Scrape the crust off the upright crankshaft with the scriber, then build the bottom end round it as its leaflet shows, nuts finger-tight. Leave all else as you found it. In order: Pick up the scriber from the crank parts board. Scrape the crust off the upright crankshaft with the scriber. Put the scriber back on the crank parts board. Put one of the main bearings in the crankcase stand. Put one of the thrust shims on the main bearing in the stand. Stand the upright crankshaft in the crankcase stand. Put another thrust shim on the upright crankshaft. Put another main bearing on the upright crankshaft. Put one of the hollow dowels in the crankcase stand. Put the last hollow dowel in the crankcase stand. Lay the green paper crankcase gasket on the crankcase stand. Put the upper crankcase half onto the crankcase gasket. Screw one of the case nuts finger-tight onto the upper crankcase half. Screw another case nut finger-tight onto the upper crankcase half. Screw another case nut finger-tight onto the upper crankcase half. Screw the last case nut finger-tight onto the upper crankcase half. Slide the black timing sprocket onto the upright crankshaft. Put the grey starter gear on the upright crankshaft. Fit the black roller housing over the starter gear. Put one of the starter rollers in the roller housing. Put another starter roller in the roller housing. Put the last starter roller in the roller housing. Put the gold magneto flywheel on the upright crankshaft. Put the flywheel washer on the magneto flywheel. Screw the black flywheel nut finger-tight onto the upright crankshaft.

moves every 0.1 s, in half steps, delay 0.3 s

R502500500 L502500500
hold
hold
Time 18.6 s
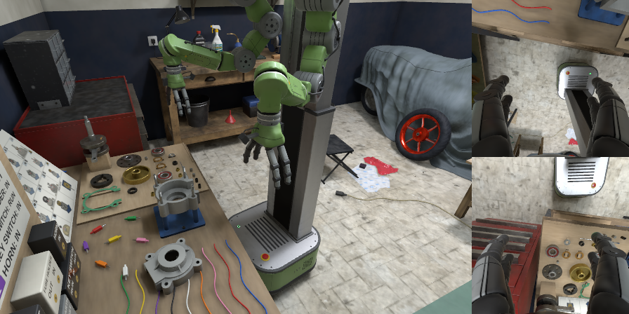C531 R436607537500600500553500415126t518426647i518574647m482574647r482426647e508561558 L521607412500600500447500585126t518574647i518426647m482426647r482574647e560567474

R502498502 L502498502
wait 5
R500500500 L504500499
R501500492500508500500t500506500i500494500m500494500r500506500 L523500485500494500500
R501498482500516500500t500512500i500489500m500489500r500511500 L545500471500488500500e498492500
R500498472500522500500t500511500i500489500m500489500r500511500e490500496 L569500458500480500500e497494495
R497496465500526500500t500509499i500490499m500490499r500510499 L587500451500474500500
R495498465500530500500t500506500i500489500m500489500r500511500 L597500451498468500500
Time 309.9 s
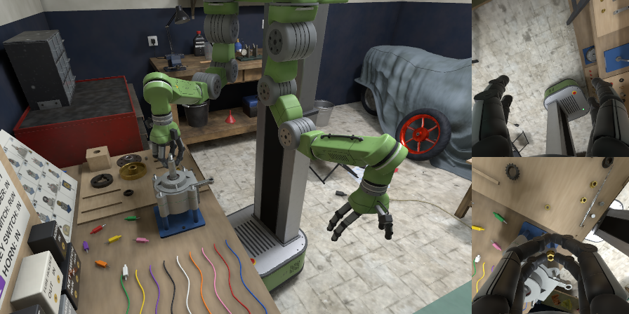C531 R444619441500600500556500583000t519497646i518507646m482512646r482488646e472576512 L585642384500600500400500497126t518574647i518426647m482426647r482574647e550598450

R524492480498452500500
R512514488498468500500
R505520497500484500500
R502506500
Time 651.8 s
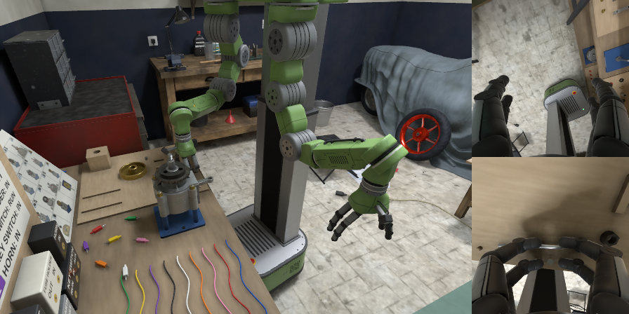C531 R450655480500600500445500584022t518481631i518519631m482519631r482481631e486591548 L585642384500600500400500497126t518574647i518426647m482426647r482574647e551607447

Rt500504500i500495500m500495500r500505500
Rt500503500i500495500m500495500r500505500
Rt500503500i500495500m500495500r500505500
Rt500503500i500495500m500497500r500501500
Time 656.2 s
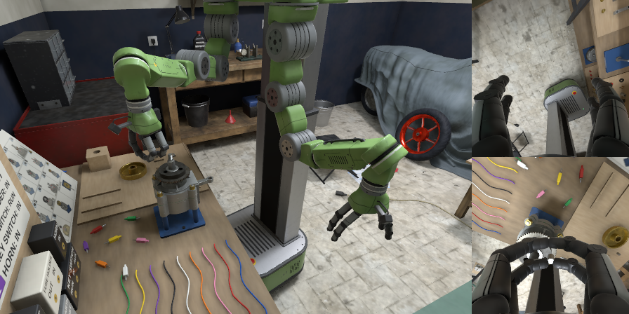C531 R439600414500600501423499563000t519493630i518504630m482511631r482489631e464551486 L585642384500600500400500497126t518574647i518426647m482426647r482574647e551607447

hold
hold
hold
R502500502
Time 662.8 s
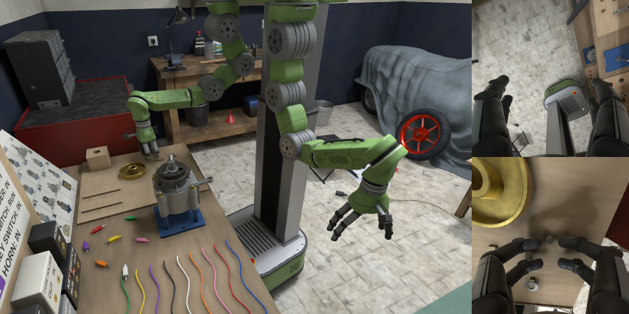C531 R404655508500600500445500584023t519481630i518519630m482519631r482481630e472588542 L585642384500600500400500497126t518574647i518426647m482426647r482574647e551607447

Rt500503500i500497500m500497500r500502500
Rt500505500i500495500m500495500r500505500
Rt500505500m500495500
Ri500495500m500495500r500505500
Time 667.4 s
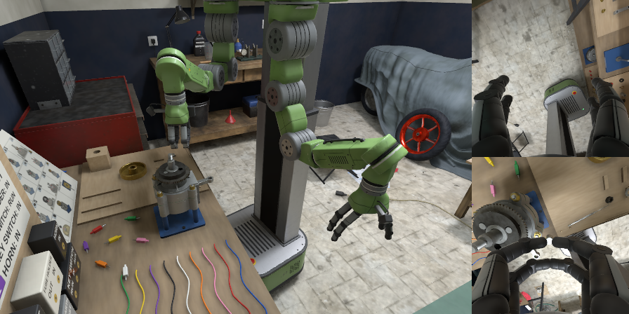C531 R457603440500600501497499600006t519488631i518510631m482505630r482493630e476567510 L585642384500600500400500497126t518574647i518426647m482426647r482574647e551607448

R502534445496512501500e498514455
R493538472496506499500
R493526495496504499500
hold
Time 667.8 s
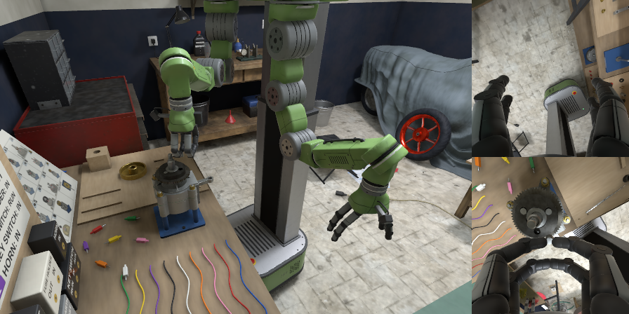C531 R464602421500600502511498599006t519488631i518510631m482505630r482493630e477559493 L585642384500600500400500497126t518574647i518426647m482426647r482574647e551607448

R499500504
hold
hold
R498502502
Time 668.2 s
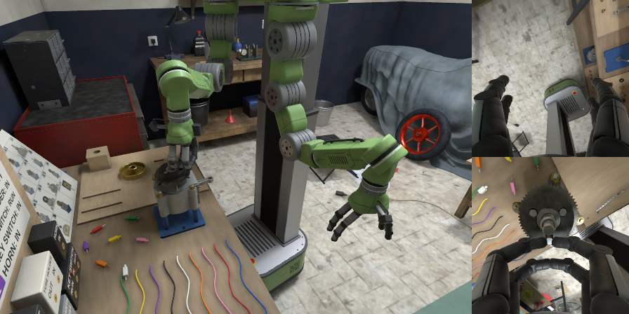C531 R463607417500600501514499599006t519488631i518510631m482505630r482493630e476562491 L585642384500600500400500497126t518574647i518426647m482426647r482574647e551607448

R498504502
R500508502
R502512502
R501514504
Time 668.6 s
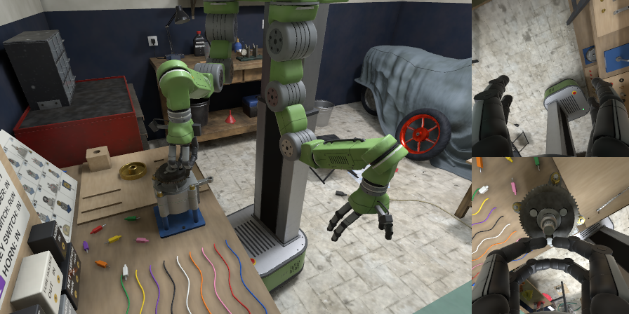C531 R463607417500600500514500599006t519488631i518510631m482505630r482493630e476563491 L585642384500600500400500497126t518574647i518426647m482426647r482574647e551607448

R500514502
R500508502
hold
hold
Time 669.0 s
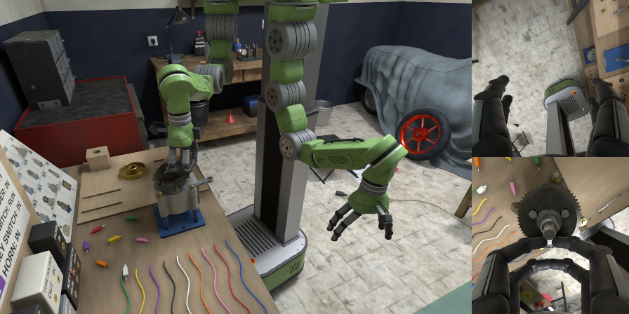C531 R463610417500600500514500599006t519488631i518510631m482504630r482494629e476564491 L585642384500600500400500497126t518574647i518426647m482426647r482574647e551607448

Rt500507496i500489494m500492495r500508495
Rt500502498i500496498m500497498r500503498
Rt500499500i500501500m500500499r500499500
Rt500498500m500501500
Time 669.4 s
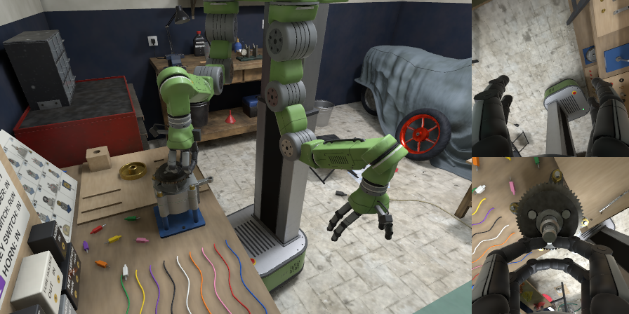C531 R462611416500600500514500599006t519488631i518510631m482504630r482494630e476565491 L585642384500600500400500497126t518574647i518426647m482426647r482574647e551607448

Rt500498500i500503500m500501500r500499500
Rt500497500i500503500m500502500r500498500
Rt500495500i500507500m500507500r500493500
Rt500495500i500509500m500511500r500491500
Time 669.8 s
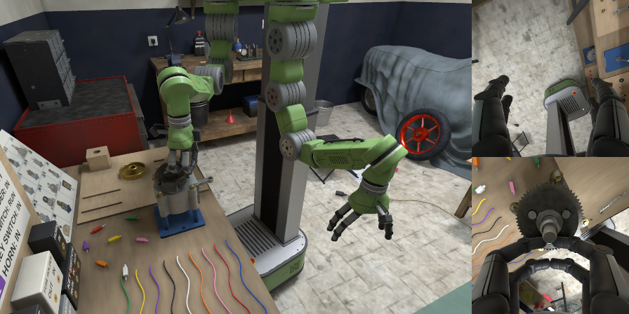C531 R462611416500600500514500599008t519487631i518511631m482506630r482492630e476565491 L585642384500600500400500497126t518574647i518426647m482426647r482574647e551607448

Ri500506499
Rt500499500i500502500
hold
Rt500501500i500499500
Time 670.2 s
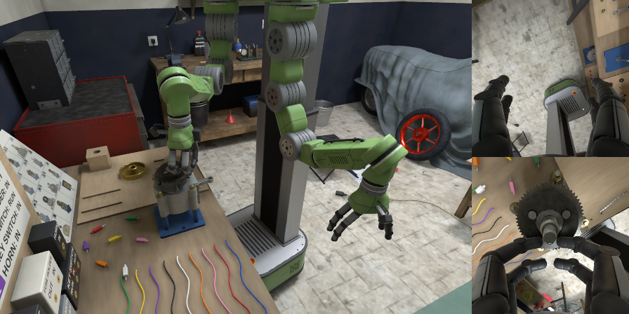C531 R462611416500600500514500599021t519482631i518518631m482514630r482485630e476565491 L585642384500600500400500497126t518574647i518426647m482426647r482574647e551607448

hold
R501488504r500499500
R501478504
R502480502
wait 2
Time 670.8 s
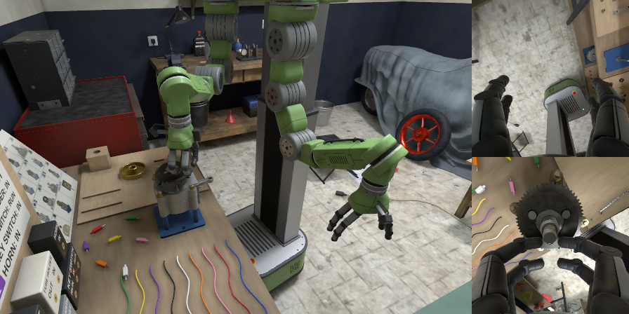C531 R462610417500600500514500599021t519482631i518518631m482518630r482482630e476565491 L585642384500600500400500497126t518574647i518426647m482426647r482574647e551607448

hold
R501474506t500494500i500505500m500506500r500495500
R502446513t500489500i500511500m500512500r500489500
R493424525500502500500t500485503i500516504m500516504r500484504
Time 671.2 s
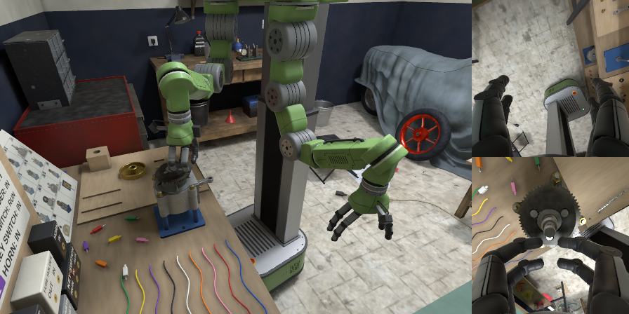C531 R463608416500600500514500599021t519482631i518518631m482518630r482482630e476563491 L585642384500600500400500497126t518574647i518426647m482426647r482574647e551607448

R481420539t500486508i500518511m500517511r500482511
R459436558500504500500t500483515i500516515m500516515r500483515
R438464572500504500500t500484512i500517511m500517511r500483511
R427498578502506500500t500484506i500516505m500517505r500484505
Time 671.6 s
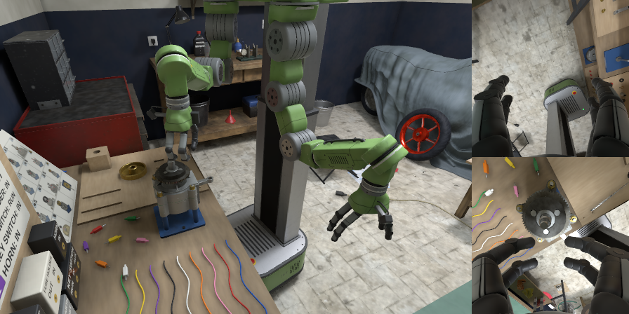C531 R462597419500600500515500599047t519469633i518531634m482531633r482469633e476558492 L585642384500600500400500497126t518574647i518426647m482426647r482574647e551607448

R423520577t500484501i500517501m500517501r500483501
R424538573502504498500t500484499i500515500m500515500r500485500
R424546569502504498500
R425554568502506500500t500494500
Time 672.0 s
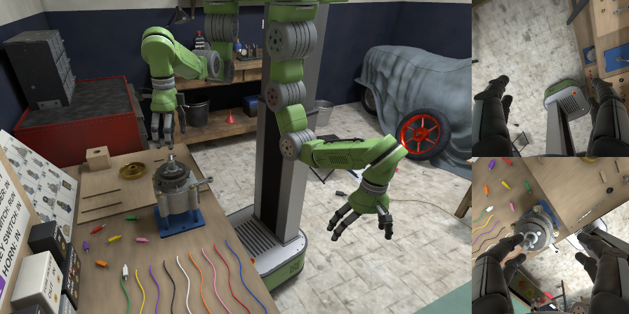C531 R449591433500600499518501598090t519447647i518554647m482554647r482446647e472554502 L585642384500600500400500497126t518574647i518426647m482426647r482574647e551607448

R427556564
R432560563502504500500t499500500
R432562561502506500500t500501500
R432566561t500501500
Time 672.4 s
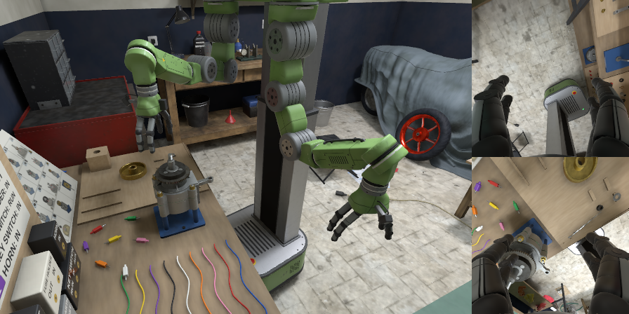C531 R433601447500600499521501598116t519433647i518566647m482565647r482434647e468560512 L585642384500600500400500497126t518574647i518426647m482426647r482574647e551607447

R432566559500504502500
R435568557500504502500
R435568555500504502500
R435570555500504502500
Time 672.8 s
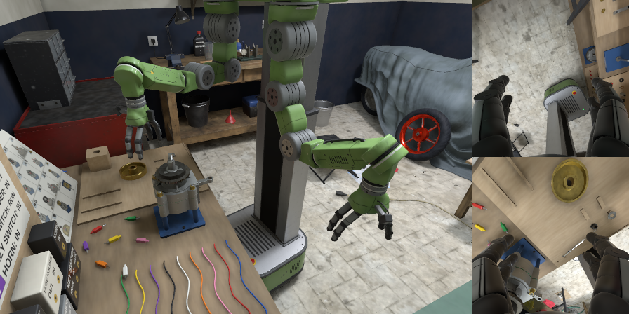C531 R419614459501600500524500597116t519434647i518566647m482566647r482434647e464569518 L585642384500600500400500497126t518574647i518426647m482426647r482574647e551607447

R435570553500504502500
R440568550
R447560545500502502500
R461550536
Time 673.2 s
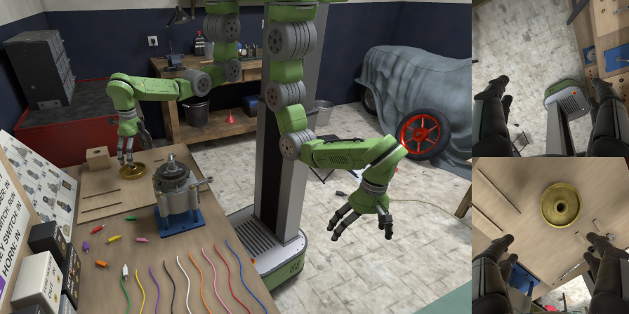C531 R405629470500600500527500596116t519434647i518566647m482566647r482434647e460576523 L585642384500600500400500497126t518574647i518426647m482426647r482574647e551607447

R473538524
R488522512
R495506505
hold
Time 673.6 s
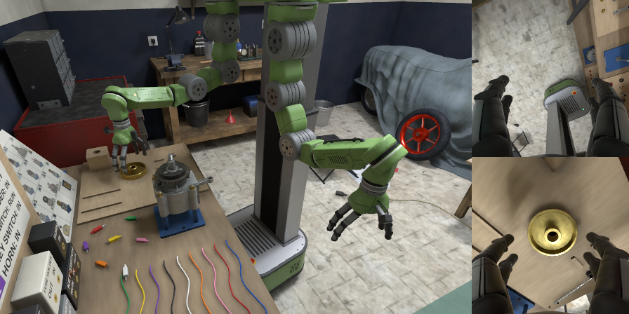C531 R395641479500600500528500596116t519434647i518566647m482566647r482434647e456581525 L585642384500600500400500497126t518574647i518426647m482426647r482574647e551607447

hold
R501518504
R503538505
R503542505
R500532502
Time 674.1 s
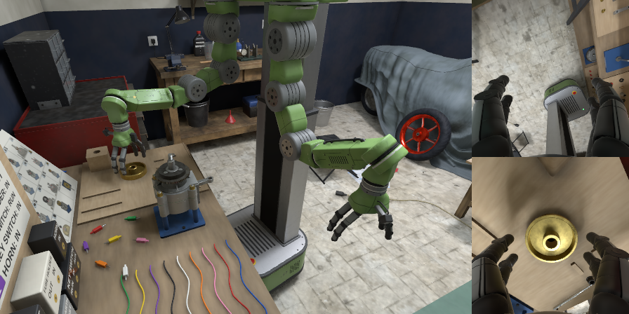C531 R394643479500600500528500596116t519434647i518566647m482566647r482434647e455583526 L585642384500600500400500497126t518574647i518426647m482426647r482574647e551607447

R500518502
hold
hold
Rt500503500i500498500m500497500r500503500
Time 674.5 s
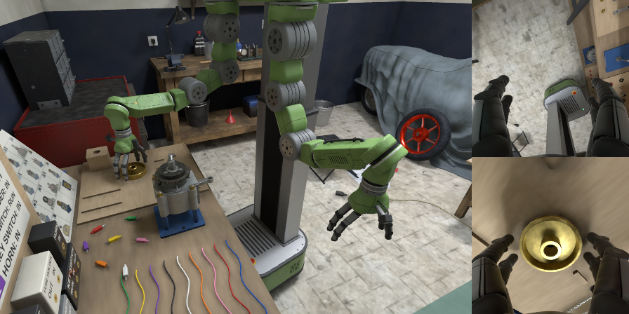C531 R394651480500600500528500596116t519434647i518566647m482566647r482434647e455585526 L585642384500600500400500497126t518574647i518426647m482426647r482574647e551607447

Rt500505500i500496500m500495500r500505500
Rm500495500r500505500
Rt500503500i500496500m500495500r500505500
Rt500502500i500496500m500495500r500505500
Rt500502500m500495500r500505500
Rt500502500i500496500m500499500r500505500
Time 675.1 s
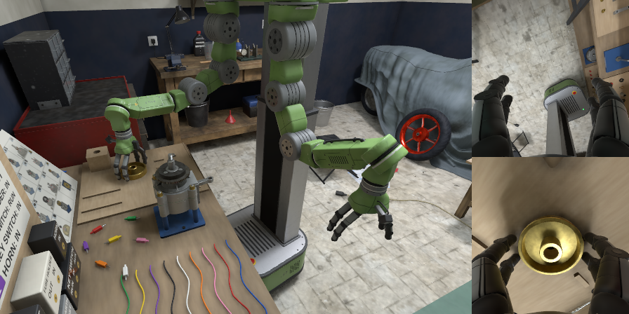C531 R394652480500600500528500596105t519440647i518561647m482559647r482441647e455586526 L585642384500600500400500497126t518574647i518426647m482426647r482574647e551607447

Rt500503500i500496500m500501500r500505500
Rt500503500i500496500r500501500
Rt500504500i500501500
hold
Rt500503501i500492501m500492501r500509501
Rt500516501i500472500m500473501r500528500
Rt500529498i500456495m500456496r500544494
Rt500533496i500451492m500451493r500550491
hold
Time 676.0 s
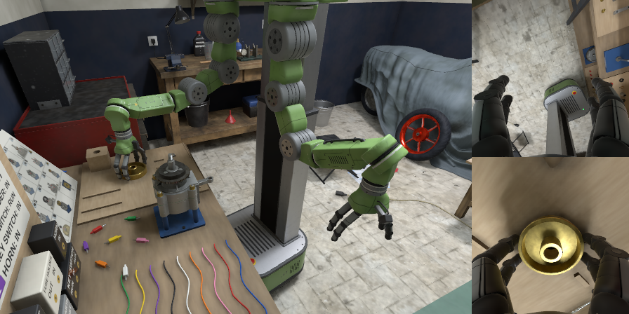C531 R394652480500600500528500596096t519445647i518557647m482558647r482445647e455586526 L585642384500600500400500497126t518574647i518426647m482426647r482574647e551607447

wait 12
R502498502
R502490502
R502478502
R500462502
R500454502498502500500
R500464502
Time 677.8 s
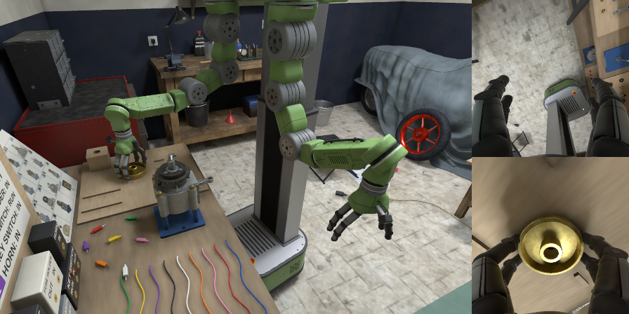C531 R394652480500600500528500596092t519448647i518555647m482556647r482446647e456586526 L585642384500600500400500497126t518574647i518426647m482426647r482574647e551607447

R500480502500500500500
hold
hold
R517478485
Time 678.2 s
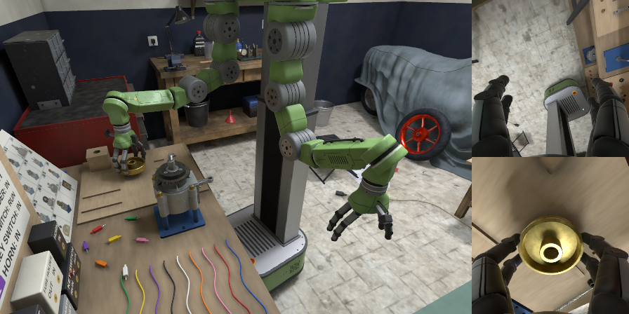C531 R394645480500600500529500596092t519448647i518555647m482556647r482446647e456584527 L585642384500600500400500497126t518574647i518426647m482426647r482574647e551607447

R534458468
R549440454
R559432446e516470481
R562424438e517464475
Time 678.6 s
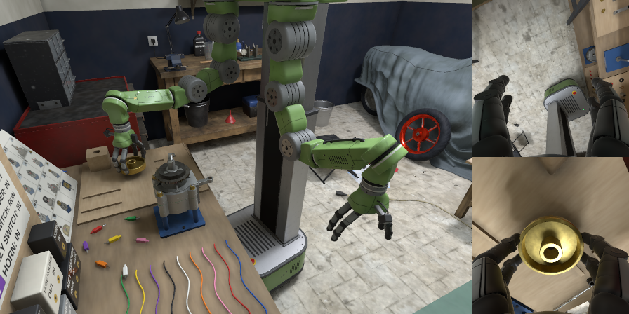C531 R395644479500600500529500596092t519448647i518555647m482556647r482446647e456583526 L585642384500600500400500497126t518574647i518426647m482426647r482574647e551607447

R564422439e515464472
R564422439e514466470
R564422439e512462466
R564422439t499530496i501452492m501451492r501549491e511456463 Le500500500
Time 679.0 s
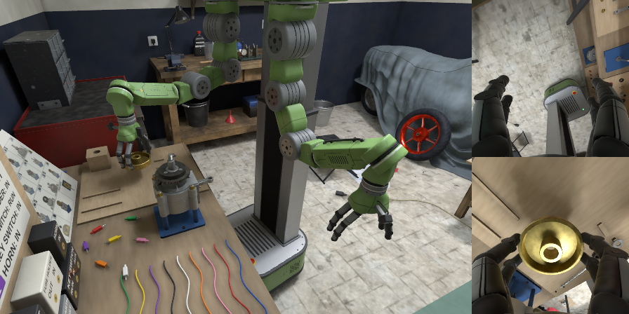C531 R406631467499600500529500596092t519448647i518555647m482556647r482446647e460578522 L585642384500600500400500497126t518574647i518426647m482426647r482574647e551607448

R566420439e511452461 Le500502500
R566420439i501452492m501451492r501549490e512450459 Le500504500
R566420439i501452493m501451493r501549491e512450457
R564424439i501452493m501451493r501549491e512446455 Le500502498
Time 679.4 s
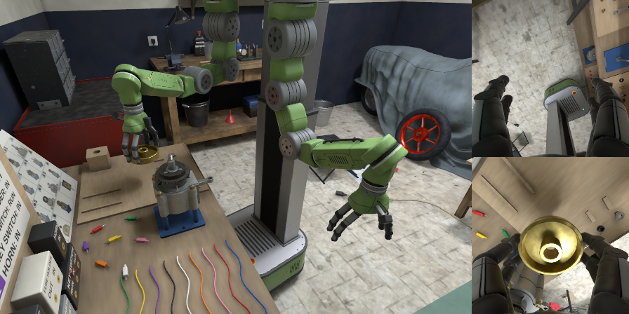C531 R419616454500600500529500596092t519448647i518555647m482556647r482446647e463571516 L585642384500600500400500497126t518574647i518426647m482426647r482574647e551606448

R564424439i501452492m501451492r501549490e515446452
R566428437i501452492m501451492r501549490e515444450 Le500502498
R567432433i501452492m501451493r501549491e516446444
R564450430i501452492m501451493r501549491e517458440
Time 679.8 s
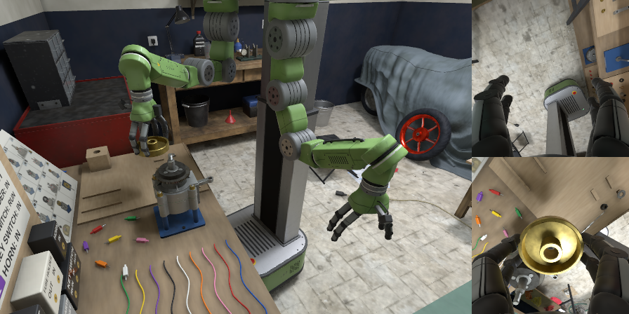C531 R433600441500600500529500596091t519448647i518555647m482556647r482446647e466560507 L585642384500600500400500497126t518574647i518426647m482426647r482574647e551607448

R555472431i502452492m502451492r501549491e515474442
R536502450i502452492m502451492r502549491e510498457
R518520471i502452492m502451492r502549491
R506518491i502452492m502451493r502549491
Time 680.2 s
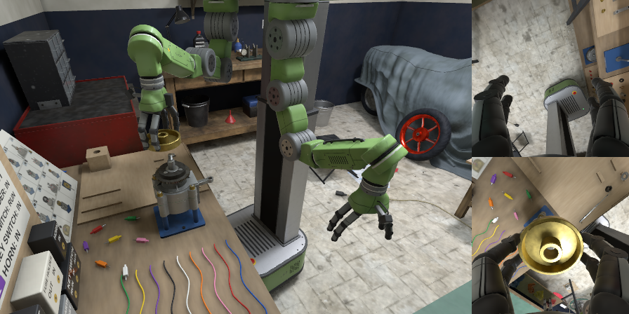C531 R446588426500600500529500596091t519448647i518555647m482556647r482446647e469550496 L585642384500600500400500497126t518574647i518426647m482426647r482574647e551607448

Ri502452492m502451493r502549491
R499496506i502452492m502451492r502549490
Ri502452492m502451492r502549491
Ri502452492m502451492r502549491
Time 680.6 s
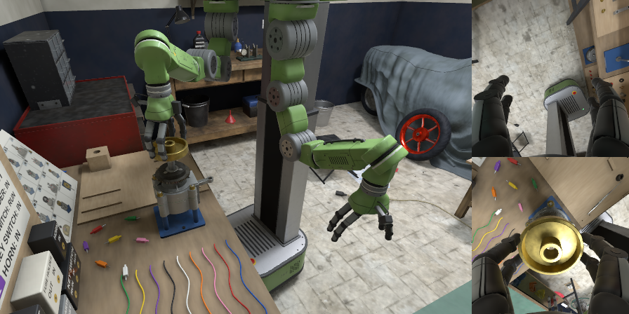C531 R452591418500600501529499596091t520448647i518555647m482556647r482446647e471551489 L585642384500600500400500497126t518574647i518426647m482426647r482574647e551607448

Ri502452492m502451492r502549491
R500500502t498530497i502452492m502451492r502549491
R499510504i502452492m502451492r502549491
R499522504i502452492m502451493r502549491
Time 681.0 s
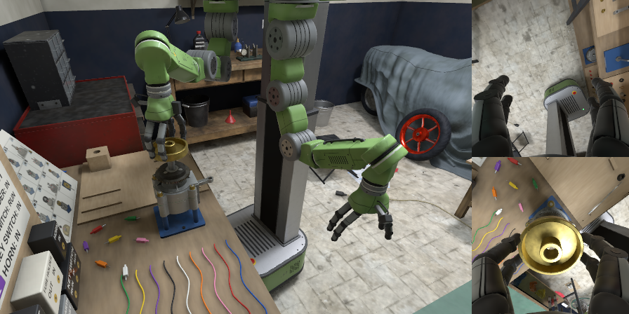C531 R452591418500600500529500596091t520448647i518555647m482556647r482446647e471551490 L585642384500600500400500497126t518574647i518426647m482426647r482574647e551607448

R501532504i502452492m502451493r502549491
R501536504i502452492m502451493r502549491
R501538504i502452492m502451492r502549491
R502532502i502452492m502451492r502549490
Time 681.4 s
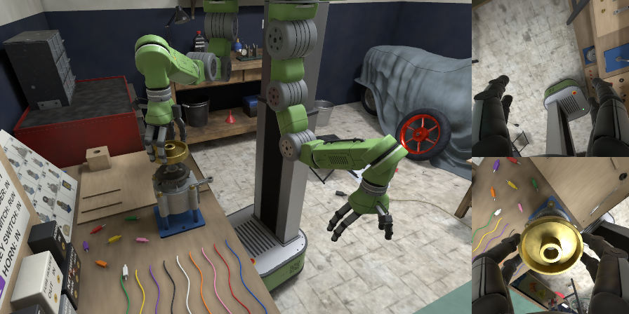C531 R451594418500600500529500596091t519448647i518555647m482556647r482446647e471554490 L585642384500600500400500497126t518574647i518426647m482426647r482574647e551607448

R502524502i502452492m502451492r502549490
R502514502i502452492m502451492r502549490
Ri502452492m502451493r502549491
Ri502452492m502452493r502549491
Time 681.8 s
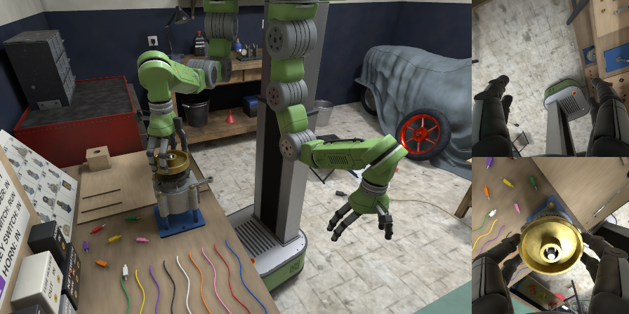C531 R451603418500600500529500596091t519448647i518555647m482556647r482446647e471560490 L585642384500600500400500497126t518574647i518426647m482426647r482574647e551607448

Ri503452492m503451492r502548491
Ri503452492m503451492r503549491
R501502504t499515500i501475500m501474500r501526499
Rt500499500i500500501m500500501r500500501
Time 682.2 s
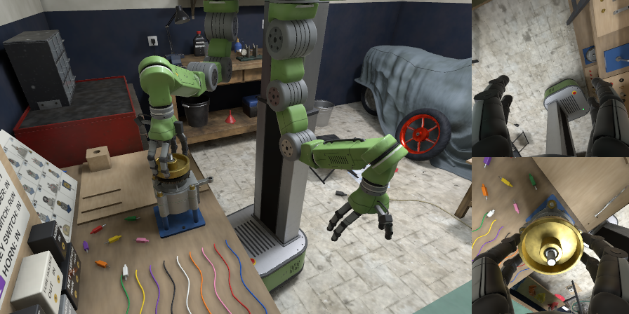C531 R451605418500600500529500596091t519448647i518555647m482556647r482446647e471561490 L585642384500600500400500497126t518574647i518426647m482426647r482574647e551607448

Rt500495500i500505500m500504500r500497500
Rt500489500i500510500m500506500r500495500
R504500501t499488499i500513499m500511499r500490499
Rt499489499i500511499r500490499
Rm500505500r500493500
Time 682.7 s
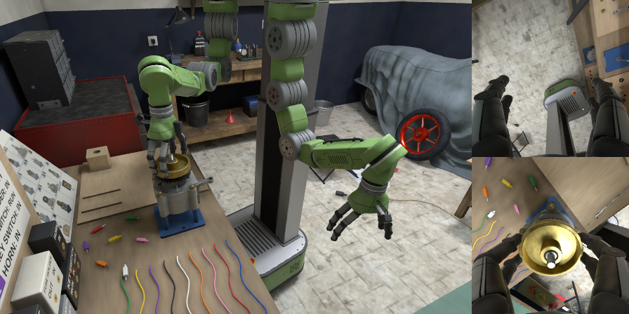C531 R451605418500600500529500596090t519448647i518553648m482557647r482445647e471562490 L585642384500600500400500497126t518574647i518426647m482426647r482574647e551607447

Ri500501499m500500499
Rm500498500
Rm500499500
R502492502
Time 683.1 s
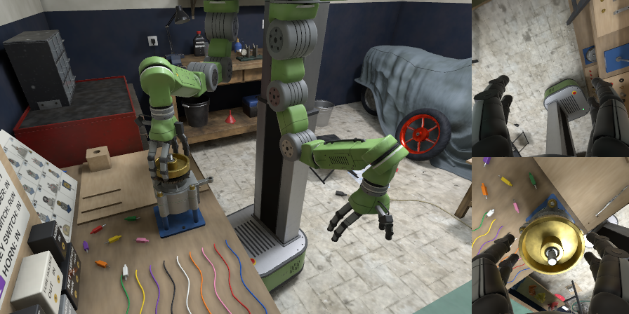C531 R452605418500600500529500596116t519435646i518566647m482567647r482435646e471562490 L585642384500600500400500497126t518574647i518426647m482426647r482574647e551607448

R502482502
R501468504
R501458504
R499452504
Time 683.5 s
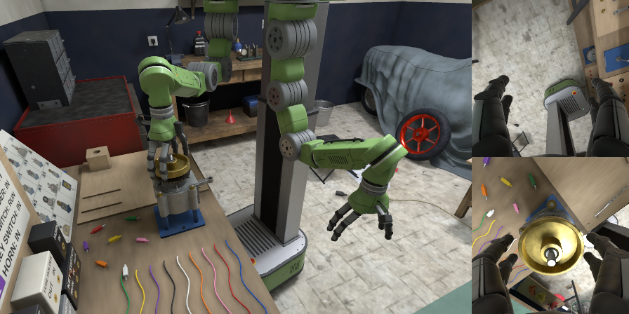C531 R451605418500600500529500596116t518434646i518566646m482566647r482434647e471561490 L585642384500600500400500497126t518574647i518426647m482426647r482574647e551607448

R499456504
R500466502
hold
hold
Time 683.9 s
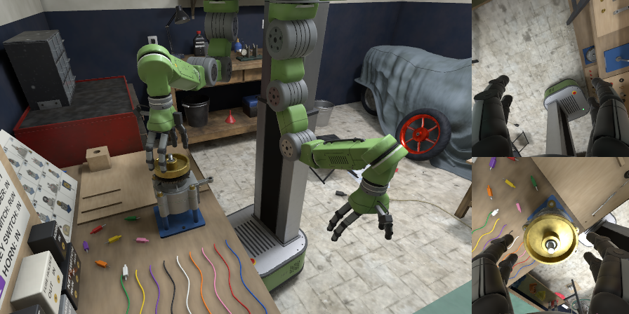C531 R451597418500600500529500596116t518434646i518566646m482566647r482434647e471556490 L585642384500600500400500497126t518574647i518426647m482426647r482574647e551607448

hold
R501498504
hold
hold
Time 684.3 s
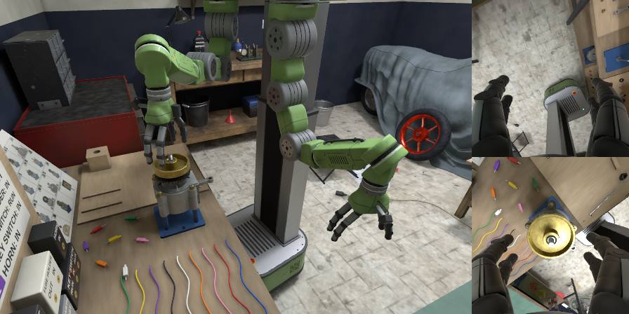C531 R451593418500600500529500596116t518434646i518566646m482566647r482434647e470553489 L585642384500600500400500497126t518574647i518426647m482426647r482574647e551607448

hold
R489498524t500503500i500496500m500497500r500502500
R476498551t500509500i500491500m500492500r500508500
R466504577t500512500i500487500m500488500r500511500
R461512592t500510500i500487500m500488500r500511500
R463526601502496500500t500506500i500487500m500488500r500511500
R469540602502490500500t500504500i500487495m500488498r500511500
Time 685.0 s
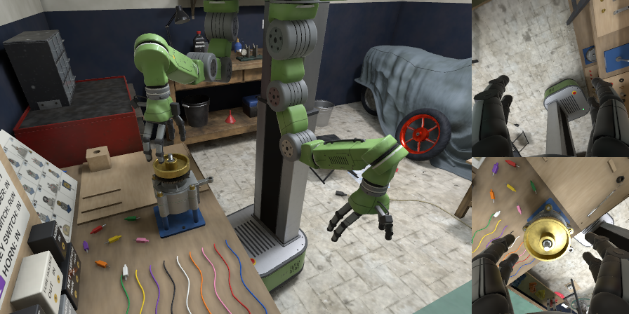C531 R449593422500600499529500596108t518438646i518561646m482562647r482437647e470554493 L585642384500600500400500497126t518574647i518426647m482426647r482574647e551607448

R476552599502482500500t500505500i500487490m500488494r500511496e508546577
R480558598502474500500t500507500i500487485m500487487r500512491e511558573
R482562596502470500500t500509497i500489489m500488486r500513485e516564570
R484566597502468500500t500509493i500497494m500489490r500511488e518562568
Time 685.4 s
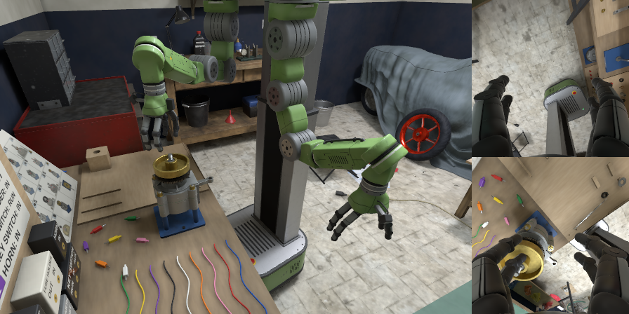C531 R442598441500600499526501597080t518448646i518544645m482547646r482451647e470560510 L585642384500600500400500497126t518574647i518426647m482426647r482574647e551607447

R487568595504468501500t500509490i500497499m500497496r500509493e522558569
R489568596504466501500t500511488i500497500m500497499r500503498
R489568596502466498500t500510491r500503499
R489568594502468498500t500505499i500498499m500497499r500503499
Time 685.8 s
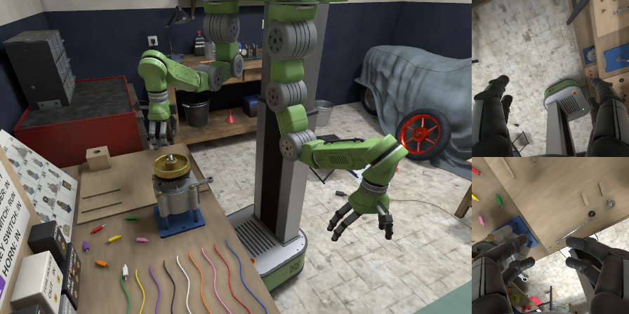C531 R438610461500600498506502600055t518459643i518530631m482530631r482468633e473573526 L585642384500600500400500497126t518574647i518426647m482426647r482574647e551607447

R489568594502472500500t500498505i500494498m500493498r500507498
R491568594500472500500t500496501i500499500m500499500r500500501
R491566592500474500500t500501496i500501501r500498501
R489566592502478500500t500504495m500503501
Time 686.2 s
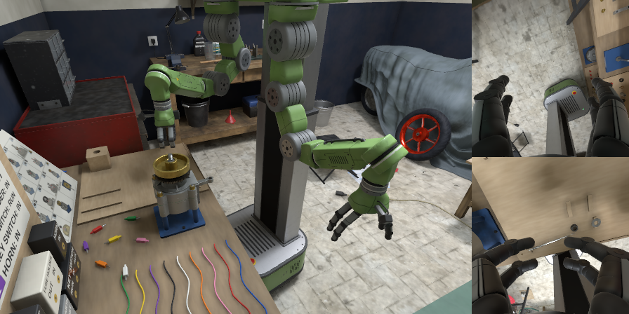C531 R435624480500600499482501598041t518471632i518527631m482527630r482473630e479582540 L585642384500600500400500497126t518574647i518426647m482426647r482574647e551607447

R490562588502486502500
R491558580500492502500t500503500
R493550562500496500500t500502500
R494540544502498500500
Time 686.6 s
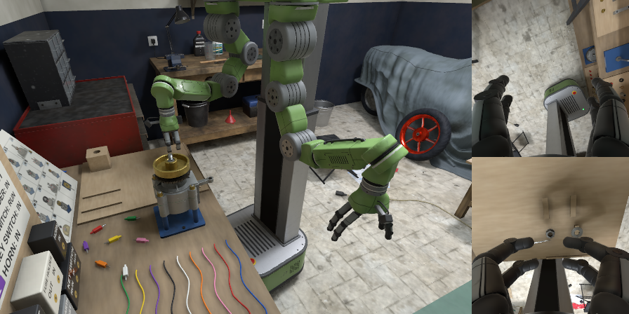C531 R433638499500600499464501593040t518470631i518526631m482526630r482474631e488588551 L585642384500600500400500497126t518574647i518426647m482426647r482574647e552607447

R498524524
hold
hold
hold
